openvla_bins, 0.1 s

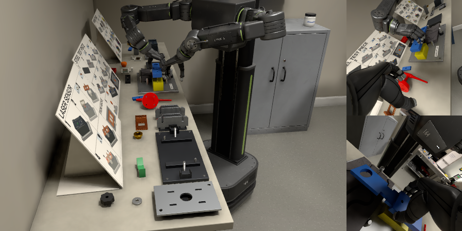R -80 -228 1606, 2 88 47, 99 -8 11, 44, tips 12 10 105, 18 67 105, 3 67 105, -10 67 103, -23 62 92. L 6 -165 1391, 0 89 47, 85 25 -47, 53, tips 13 -7 105, 17 -72 105, 3 -72 105, -10 -73 102, -23 -74 92. Base. Camera 644, 0 -88 -47

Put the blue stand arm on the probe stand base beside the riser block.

128 130 129 128 128 128 92 128 128 128 128 128 128 128 128 128 128 128 128 128 128 128 128 128 128 128 128 128 166 128 128 128 128 128 128 128 128 128 128 128 128 128 128 128 128 128 128
